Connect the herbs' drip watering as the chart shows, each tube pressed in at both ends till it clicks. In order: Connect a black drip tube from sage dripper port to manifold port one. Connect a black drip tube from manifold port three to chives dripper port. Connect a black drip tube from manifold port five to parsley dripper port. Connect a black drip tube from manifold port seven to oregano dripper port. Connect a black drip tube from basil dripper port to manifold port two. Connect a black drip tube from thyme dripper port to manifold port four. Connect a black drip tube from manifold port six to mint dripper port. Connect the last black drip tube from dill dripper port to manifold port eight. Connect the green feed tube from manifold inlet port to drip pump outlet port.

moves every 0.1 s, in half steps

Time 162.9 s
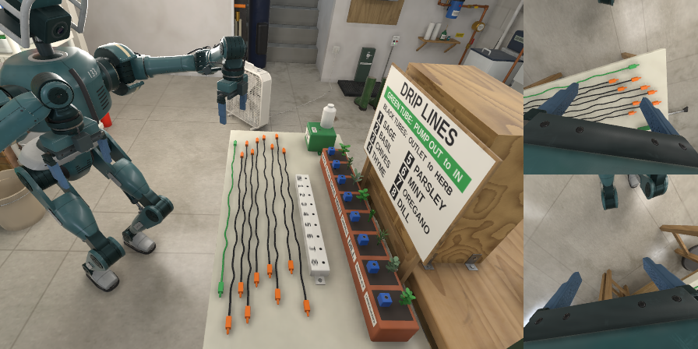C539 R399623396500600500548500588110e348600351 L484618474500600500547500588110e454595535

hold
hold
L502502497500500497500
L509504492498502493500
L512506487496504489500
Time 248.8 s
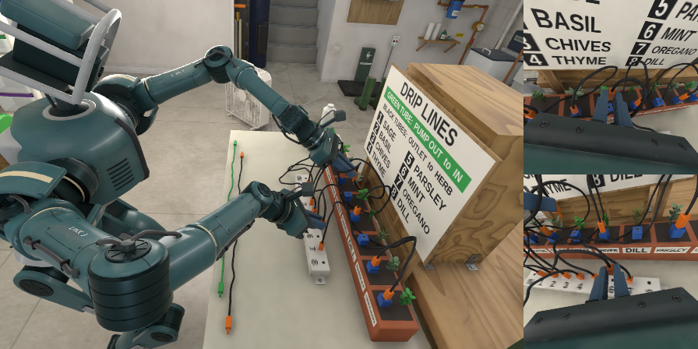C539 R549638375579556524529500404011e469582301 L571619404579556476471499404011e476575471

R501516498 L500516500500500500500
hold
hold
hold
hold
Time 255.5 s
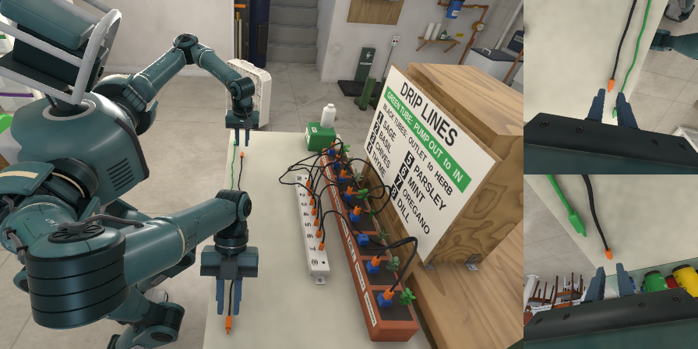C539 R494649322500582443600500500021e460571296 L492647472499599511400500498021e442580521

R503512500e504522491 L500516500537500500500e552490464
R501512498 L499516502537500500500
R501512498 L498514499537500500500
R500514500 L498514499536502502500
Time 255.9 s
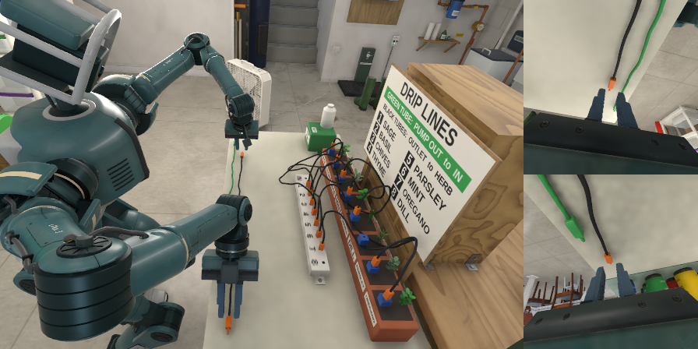C539 R495652322500582443600500500021e461574295 L492650473499594535400500497021e453577512

R501514498 L498514499534502501500
R500516497 L498520499527500500500
R500520497 L500524497518500499500
R500522500 L500526500510500500500
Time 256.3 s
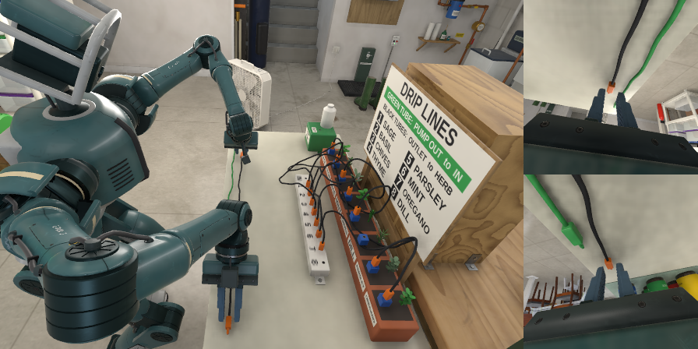C539 R495656322500582443600500500021e462576295 L492655472499582557400500498021e462576502

R499518502e505520494 L500524500
R499510502e502514494 L502514501
L500504500
hold
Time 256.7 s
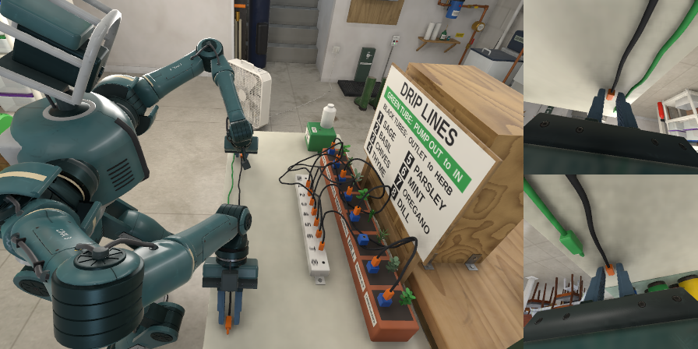C539 R494658322500582443600500500021e463578295 L492658472499581558400500498021e464578501

R500500500501498498479 L500500500500500500479
hold
R500500500500500500500
hold
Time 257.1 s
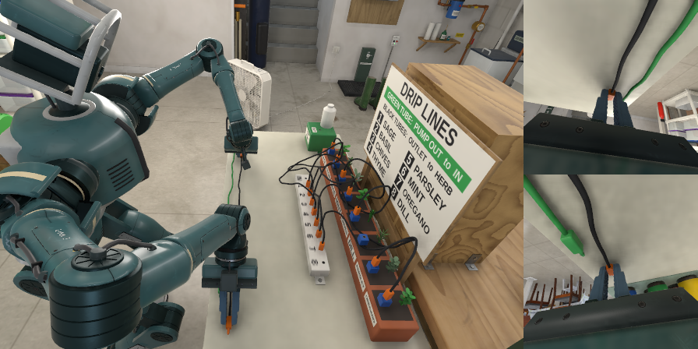C539 R495658322501582443600500501011e462578295 L492658472499581558400500498011e464578501

R500496500 L500496500
R498480503501502498500 L498474496497498498500
R497458508504502498500 L499448492494496495500
R497438510510508493500 L501424486486492492500e467462518
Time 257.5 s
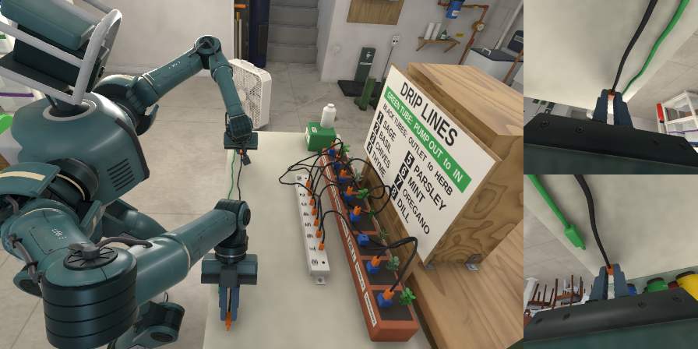C539 R494654323501583444600499500011e461576294 L492652471499583556400502497011e461576503

R500428513520512487500 L503408482481488488500
R505422514524514485500 L511400478478486486500
R510420513524516485500 L521404476478486486500
R518420513524516485500 L536408472476486485500
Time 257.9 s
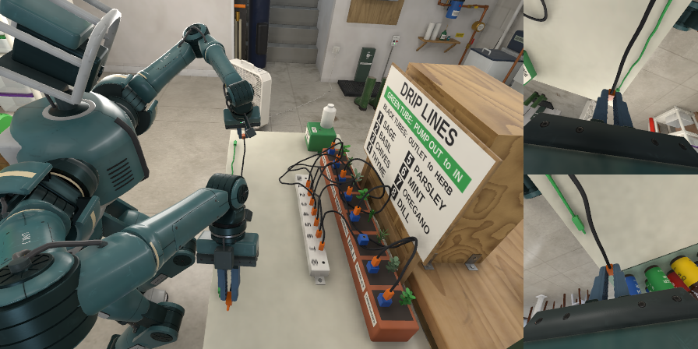C539 R495637326505591458599489488011e452572287 L495631467503591542402510486011e453568507

R525422514524516485500 L548414469476484485500
R536426515524516485500e480482497 L562422464476484485500e501476478
R545430514524516485500e488482503 L573434463476486485500e510478470
R556436512523516482500e496488505 L584446461478486483500
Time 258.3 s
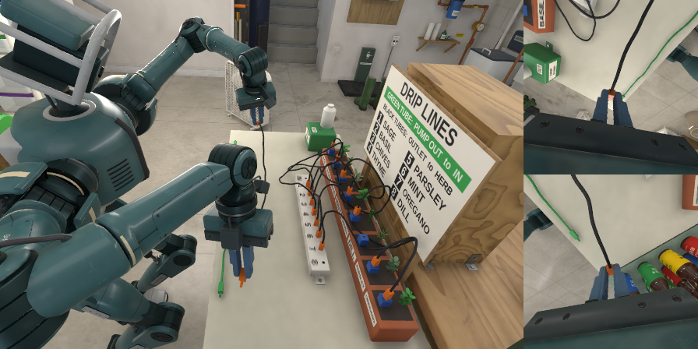C539 R503621329511596474595482474011e447569286 L508614459510596526406517472011e453563503

R564446511523516482500e502492507 L593460460478484483500
R571456509525516484500 L601472459475484484500
R574464508525516484500 L604480458475486484500
R581472506526516482500 L605482457476486482500
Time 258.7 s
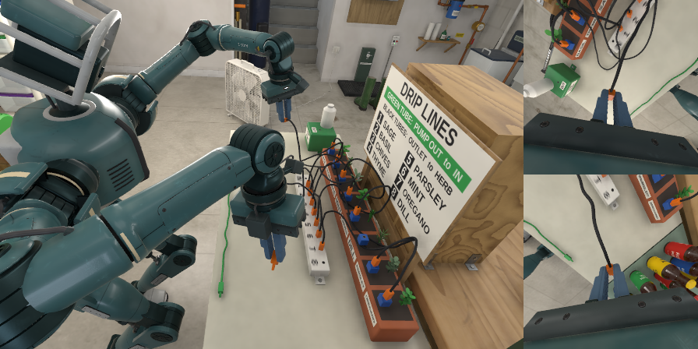C539 R515611330519597488589478460011e449568288 L526607451518598512411521459011e461564493

R586478505526516482500 L605484457476484482500
R589480505523516482500 L603486450476484482500
R590480507523516482500e526502522 L596486442476484482500
R587482511526516482500 L584486428476486482500
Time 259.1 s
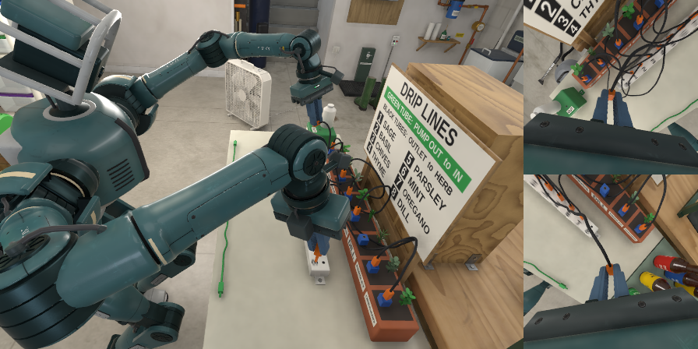C539 R537605332532594505579476443011e455569292 L551602439530595495421522443011e470568479

R585484514526516482500 L571486416476486482500
R586484522523516482500 L555490404476484482500
R576484535523516482500 L543496397476484482500
R539490554524516481500 L531500393476484482500
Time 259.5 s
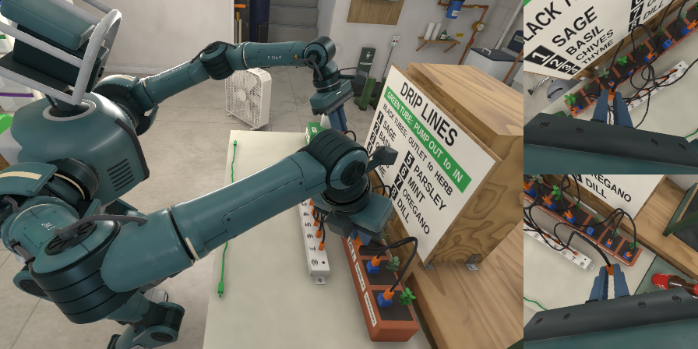C539 R555602337545588518568479430011e462571299 L564600419543588482431520431011e475571464

R499500567526516482500 L521504388476484482500
R479524562525516484500 L519504389475486484500
R474552551525516484500e474514461 L519504389475486484500
R479574534525516484500 L518506393475484484500
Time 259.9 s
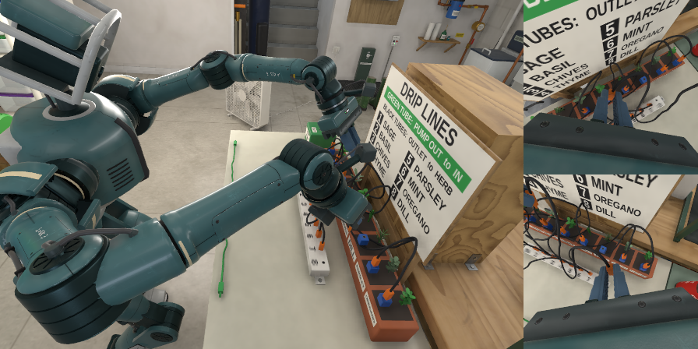C539 R553607350559577526556484419011e459573293 L568600396556578473442514420011e477573453

R485580524525516484500 L514510395478484483500
R492582514525514486500 L515524401478486483500
R495576506522514487500 L515538411476486485500
R498570503522514487500 L510554430478488486500e501522466
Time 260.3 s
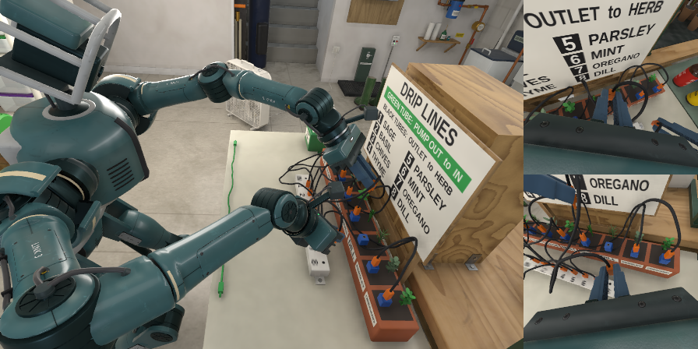C539 R551624353570564531545494411011e456581287 L571605374568566467453506412011e477578441

R498562503518510489500 L507560450482490487500
R499554502510506493500e502532491 L506562472489492492500
R500544503505504496500e506520499 L504558485492496497500
R499534502 L502542497
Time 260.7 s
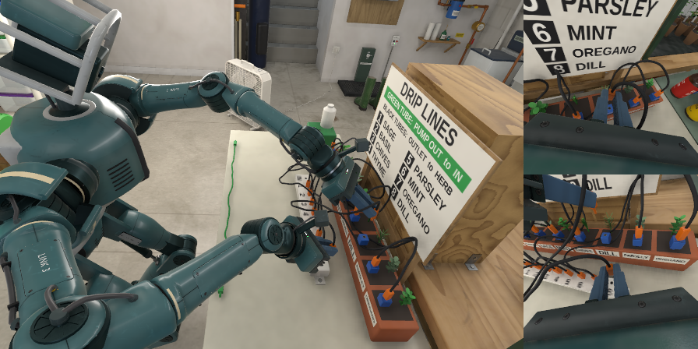C539 R550636354576556533540500408011e456588285 L573618367574557465458500409011e477582438

R499526502 L499532502498500499500
R500512500 L500516503
hold
R500500500 L500500500
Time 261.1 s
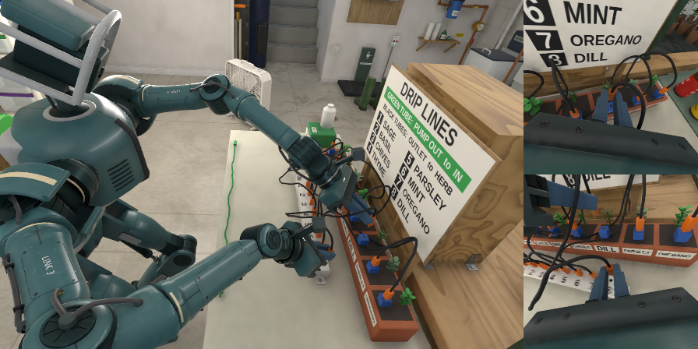C539 R550640354576556533540500408011e457590285 L573622367575557465458499409011e478584438

hold
hold
hold
R498514506 L495512494e502494494
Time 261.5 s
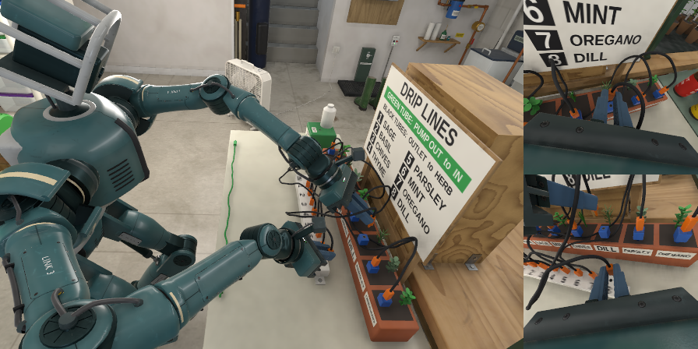C539 R550640354576556533540500408011e457590285 L573622367575557465458500409011e478584438

R495528514 L492524487502498501500
R496532512 L494528488
R496528505 L496526495
R499520502 L497518500
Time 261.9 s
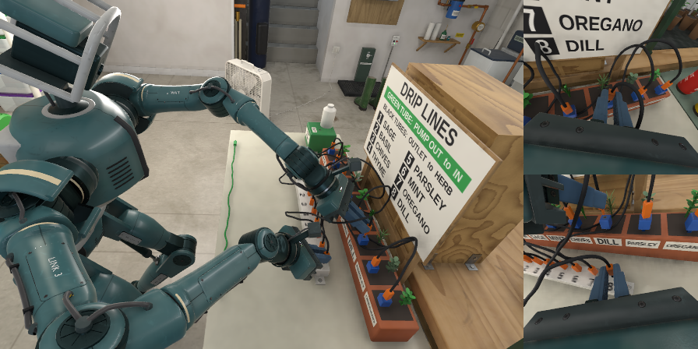C539 R549646356576556533540500408011e458593285 L571628365575557466459500409011e478585436

R500518500 L497516500
R500518500 L500518500
R498522499502502501500 L500522500
R500530500 L499530502e507524508
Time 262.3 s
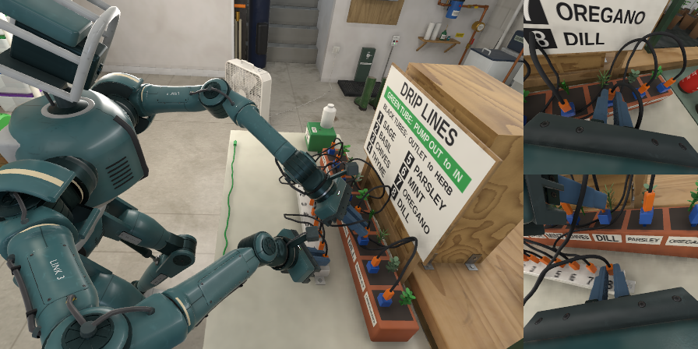C539 R549649356577555533539500408011e459596285 L571630365575556466459500409011e478586436

R500536500 L499536502500500503500
R500534500 L500536500
L500526500
R498514499 L500514500
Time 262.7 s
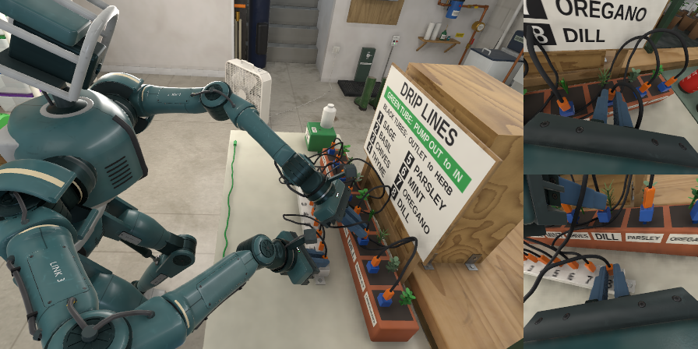C539 R549650356577554533539500408011e459598285 L571632365576555465458500409011e479588437

R498502499e502478504 L500502500
R498498499e502480504 L499500502
Re498492499
hold
